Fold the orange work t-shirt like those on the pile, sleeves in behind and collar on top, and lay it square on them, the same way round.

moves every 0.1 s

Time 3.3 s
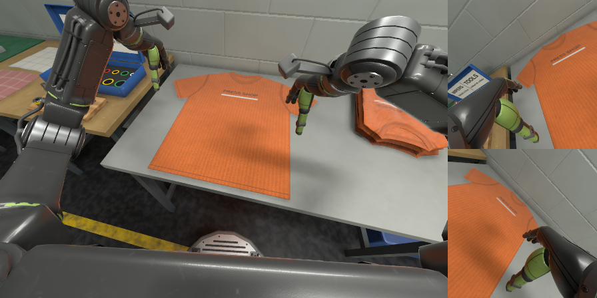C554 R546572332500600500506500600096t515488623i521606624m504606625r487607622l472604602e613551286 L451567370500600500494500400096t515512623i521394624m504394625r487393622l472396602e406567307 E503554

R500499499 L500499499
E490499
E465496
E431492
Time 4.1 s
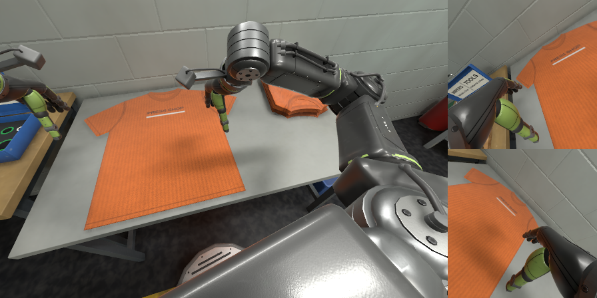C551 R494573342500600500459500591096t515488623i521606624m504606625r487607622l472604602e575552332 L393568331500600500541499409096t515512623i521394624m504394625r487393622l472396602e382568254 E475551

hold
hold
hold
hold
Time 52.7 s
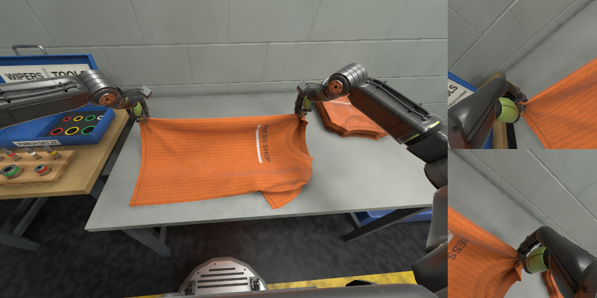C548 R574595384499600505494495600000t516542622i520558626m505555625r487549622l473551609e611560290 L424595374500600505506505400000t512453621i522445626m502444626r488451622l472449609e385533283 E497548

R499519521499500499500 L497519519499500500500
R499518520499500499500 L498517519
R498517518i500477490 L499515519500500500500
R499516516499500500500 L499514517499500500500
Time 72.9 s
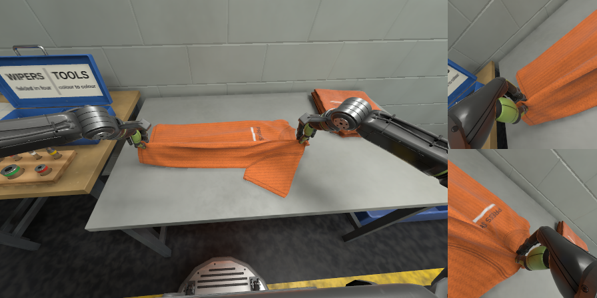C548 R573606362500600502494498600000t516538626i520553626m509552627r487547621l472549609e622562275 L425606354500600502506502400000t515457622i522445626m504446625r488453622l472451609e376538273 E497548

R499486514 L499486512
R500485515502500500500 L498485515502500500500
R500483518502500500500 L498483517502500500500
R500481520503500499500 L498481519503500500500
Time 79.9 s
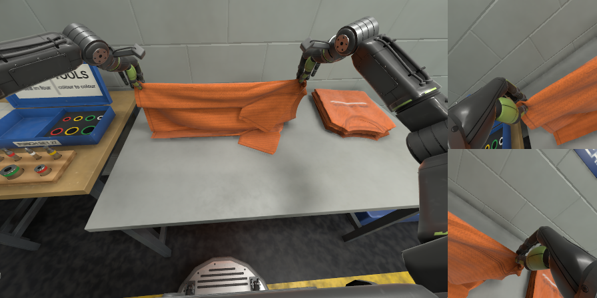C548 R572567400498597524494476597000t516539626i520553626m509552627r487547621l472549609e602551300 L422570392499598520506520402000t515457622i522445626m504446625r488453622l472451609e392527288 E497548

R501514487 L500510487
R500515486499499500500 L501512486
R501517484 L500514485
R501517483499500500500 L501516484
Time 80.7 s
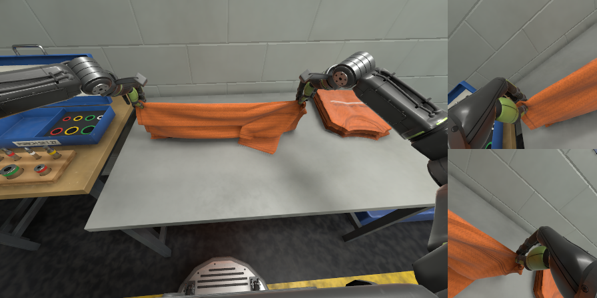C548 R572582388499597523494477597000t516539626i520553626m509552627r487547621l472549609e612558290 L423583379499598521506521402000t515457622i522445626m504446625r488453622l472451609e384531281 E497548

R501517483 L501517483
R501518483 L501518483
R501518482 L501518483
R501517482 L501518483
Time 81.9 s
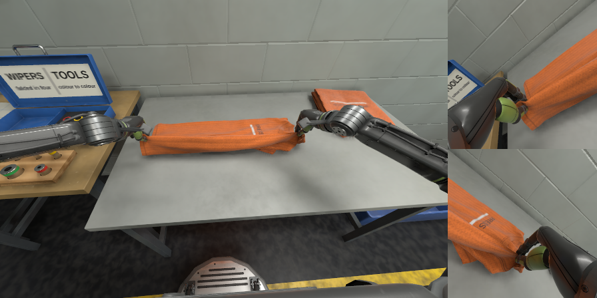C548 R573605369499597523494477597000t516539626i520553626m509552627r487547621l472549609e622564273 L424606360499598522506522403000t515457622i522445626m504446625r488453622l472451609e375541273 E497548

R501514487 L501513487
R501513488 L501512488501500500500
R501512489501500500500 L500512489
R501511490 L501512490501500500500
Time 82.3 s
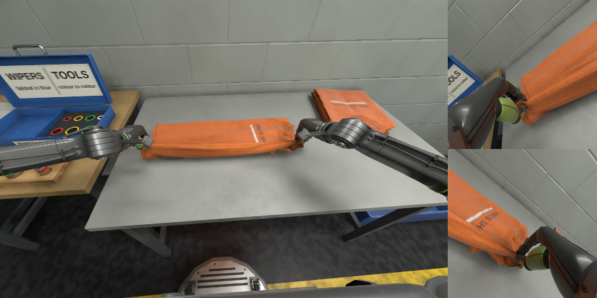C548 R574612364499597523494477597000t516539626i520553626m509552627r487547621l472549609e624565269 L425612355499597523506523403000t515457622i522445626m504446625r488453622l472451609e374545271 E497548

R501510490501500500500 L500511491
R500509491 L500509491501500500500
R500508492501500500500 L500508491
R501508492 L500508491501500500500
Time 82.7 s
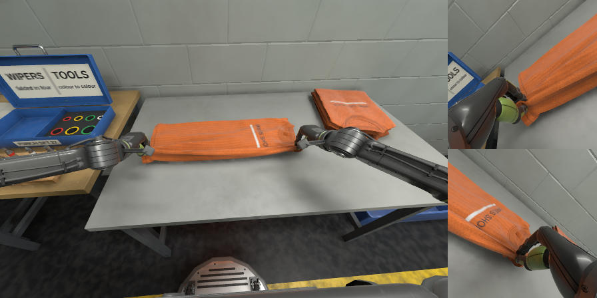C548 R574615361498597524494476597000t516539626i520553626m509552627r487547621l472549609e625565267 L425616352499597524506524403000t515457622i522445626m504446625r488453622l472451609e373548269 E497548

R501508492501500500500 L501508492
R500508493 L501507493501500500500
R500504496
hold
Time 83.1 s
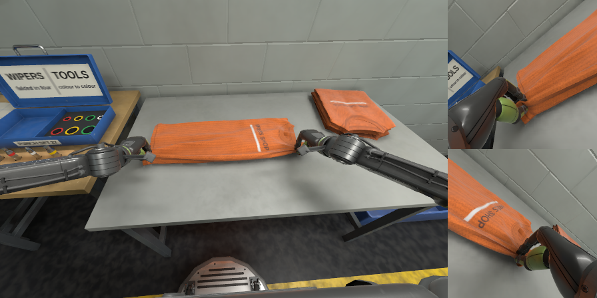C548 R574619359498597525494475597000t516539626i520553626m509552627r487547621l472549609e626566265 L425619350499597525506525403000t515457622i522445626m504446625r488453622l472451609e372550268 E497548

hold
hold
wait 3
R500499499501500500500
hold
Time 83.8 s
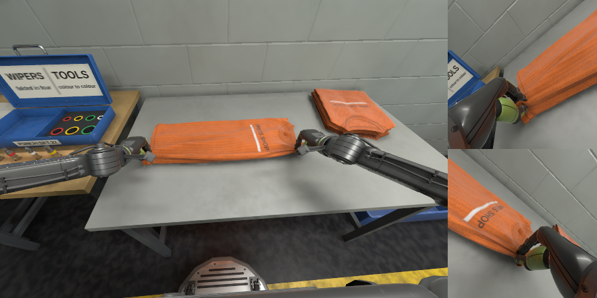C548 R574619359498597526494474596000t516539626i520553626m509552627r487547621l472549609e626566265 L425619350499597525506525403000t515457622i522445626m504446625r488453622l472451609e372549268 E497548

hold
R500499498 L500501497
R500500496 L499502494
R500501494 L499502491
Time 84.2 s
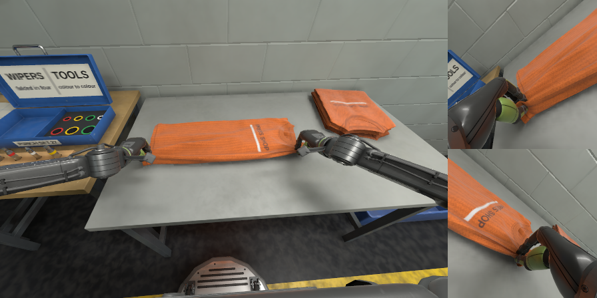C548 R574619358498597526494474596000t516539626i520553626m509552627r487547621l472549609e626566264 L425619349499597525506525403000t515457622i522445626m504446625r488453622l472451609e372550267 E497548

R500501492 L499501490
R500501491 L499502489e497499495
R500501491 L499502489
R500501493 L500502491
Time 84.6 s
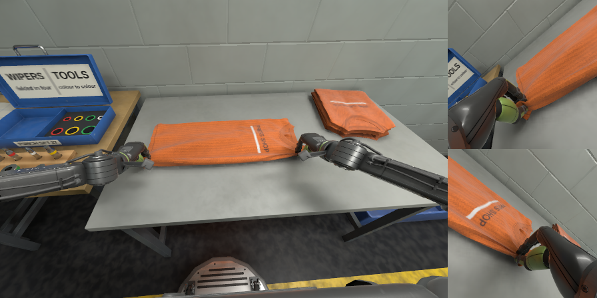C548 R574620355498597526494474596000t516539626i520553626m509552627r487547621l472549609e627565262 L425621345499597525506525403000t515457622i522445626m504446625r488453622l472451609e371550265 E497548

R501500495 L500502494
L500500496
hold
hold
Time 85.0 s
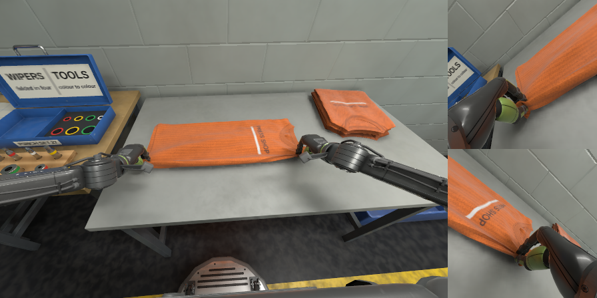C548 R575620354498597526494474596000t516539626i520553626m509552627r487547621l472549609e627565261 L425621343499597525506525403000t515457622i522445626m504446625r488453622l472451609e370551264 E497548

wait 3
R500499499501500500500t504538480i499481491m496488493r500503501l499502500 Lt504472485i498519491m500508495r499497500l500498501
Rt501515492i500499498m496501497r499514502l498511501 Lt502493496i499503497m500495499r499489501l498488502
Rt499488499i501516500m497519500r499526502l498523501 Lt501518502i500484500m500481500r499477502l499476501
Rt499476499i500521500m499523500r500524500l500525500 Lt501527502i501483500m500478500r500477500l500477500
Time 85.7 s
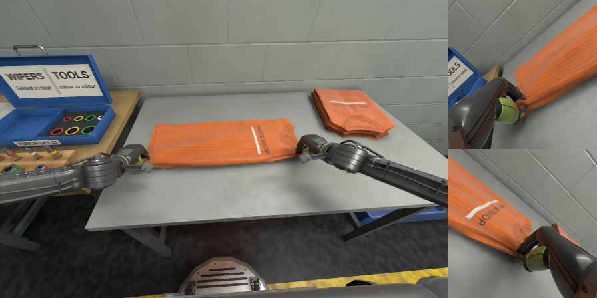C548 R575620354498596527494473596002t516540624i521557626m505557626r486560623l470559611e627565261 L425621343499597525506525403002t514458622i521442625m504440625r487442623l470440611e370551264 E497548

Rt499471500i500519499m499519499r501516499 Lt501531502i501477500m500481500r501484499l502481498
Rt500483500i500514499m499511498r501509498l501509499 Lt500516501i500488500m500491500r501491498l502490498
Rt500495500i500506499l502506499 Lt500505500r501493499l501494499
Rm500502500
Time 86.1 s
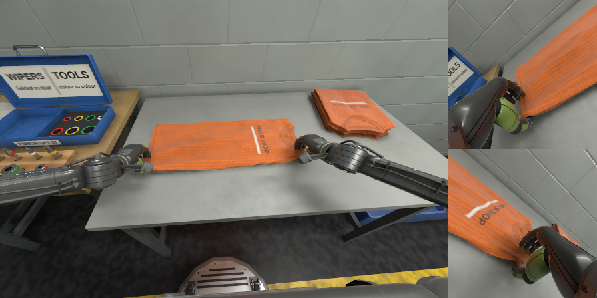C548 R575620354498596526494473596048t515514624i521578625m504577625r487577622l472578610e627565261 L425621343499597525506525403049t515485624i521421626m504422625r488424621l472421609e370551264 E497548

Li500501500
Rt500501500l500501500
hold
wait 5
R500498494499500500500 L500498494
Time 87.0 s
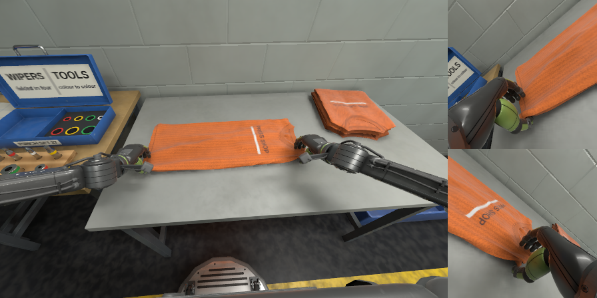C548 R575620354498596526494474596047t515516624i521578625m504578625r487578621l472581609e627565261 L425621343499597525506525403048t515485624i521422626m504422625r488421621l472420609e370551264 E497548

R500496488 L500496488
R500494486499500500500 L500495486
R500493489498500500500 L501493488499499500500
R500491495498499500500 L502491493498499500500
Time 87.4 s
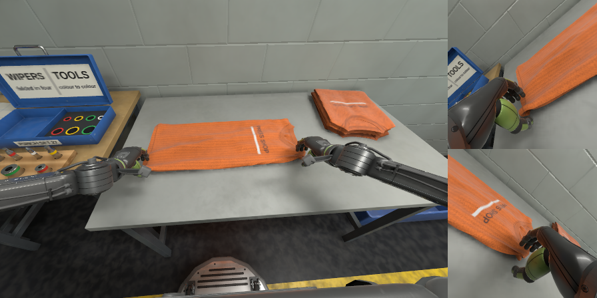C548 R575618349498597524494476597047t515516624i521578625m504578625r487578621l472581609e629562259 L425619338499597524507524403048t515485624i521422626m504422625r488421621l472420609e369551261 E497548

R500487500498498500500 L502488496498498500500
R501482502497497500500 L504483497498497500500
R501477504497497500500 L507478498497496500500
R500475505497497500500 L510477499497496500500e505488511
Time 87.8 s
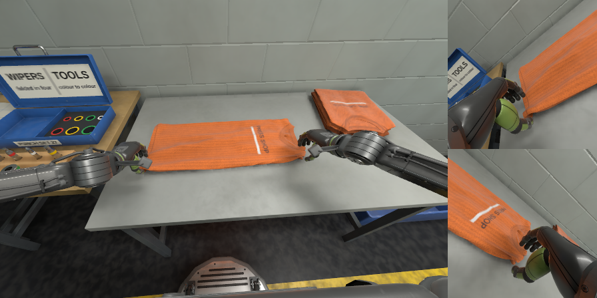C548 R575610350497598520490480597047t515516624i521578625m504578625r487578621l472581609e629560259 L427611337498598521511521403048t515485624i521422626m504422625r488421621l472420609e369548262 E497548

R498478506497496499500 L513479499497496499500e507488514
R498485507497494499500e498496508 L515486499497495499500e508490518
R498492507497493500500 L516493499498493499500e510492522
R497496508498491501500 L517497501499492498500
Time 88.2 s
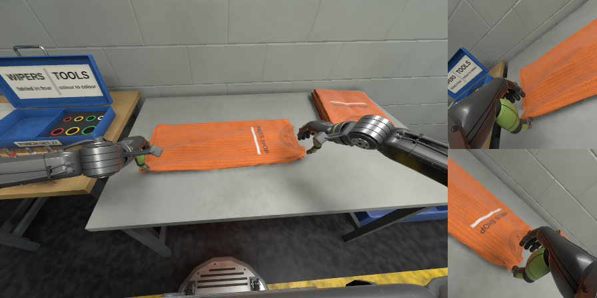C548 R574605353496599515481484597047t515516624i521578625m504578625r487578621l472581609e628559262 L434607337498598517520517404048t515485624i521422626m504422625r488421621l472420609e373544269 E497548

R495499509498490501500 L519498501499491498500
R494499510498490501500 L522498501500490498500
R493499511498490500500 L525498501500490498500
R492499512498489500500 L527498501499490497500
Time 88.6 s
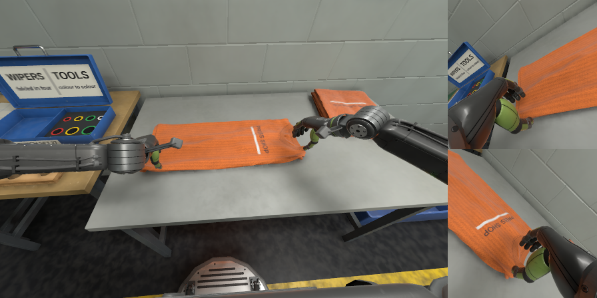C548 R571605358494599511466487593047t515516624i521578625m504578625r487578621l472581609e626560266 L444606338499599516535516408048t515485624i521422626m504422625r488421621l472420609e381543282 E497548

R490499512498489501500 L528498501499489497500
R490499512498489501500 L529499501500489497500e533498532
R489498512498489500500 L531500502500489498500
R488498514498489500500 L533499502500489498500
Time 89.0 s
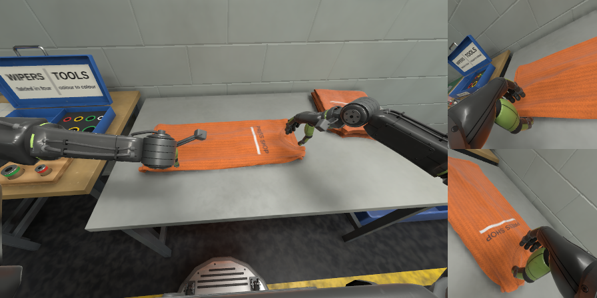C548 R567606363491599507453490587047t515516624i521578625m504578625r487578621l472581609e622563274 L455606338500599516548514414048t515485624i521422626m504422625r488421621l472420609e395543295 E497548

R487499515498489500500 L535498501499489497500
R486499516498489501500 L536498501499489497500
R484499515498489501500 L537498501500490497500e542502521
R483499515498489500500e481503525 L538499501500490498500e546493519
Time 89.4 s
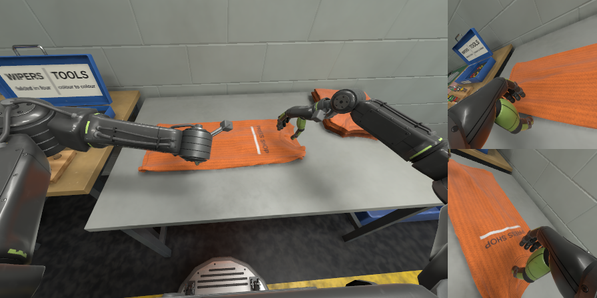C548 R560605370489599501437493577047t515516624i521578625m504578625r487578621l472581609e616565283 L473605339502599515564510424048t515485624i521422626m504422625r488421621l472420609e412545305 E497548

R483498514498490500500 L537499501500490498500e546485515
R484496514498491500500 L535497501500491498500e545485511
R484498513498492500500 L533498501500492498500e540495508
R485498513499492500500 L532499502500492498500e536503506
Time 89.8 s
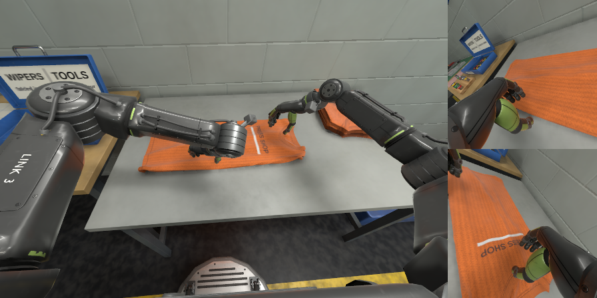C548 R554605377489599496427495568047t515516624i521578625m504578625r487578621l472581609e607565293 L489606340502599515574508433048t515485624i521422626m504422625r488421621l472420609e431541310 E497548

R486499512499493500500 L531500502499493498500e534506504
R487499511499493500500 L529500502499494498500e531505502
R487499510499494500500 L527499502500494498500e530507501
R488498510499495500500 L526498501501495498500e526511500
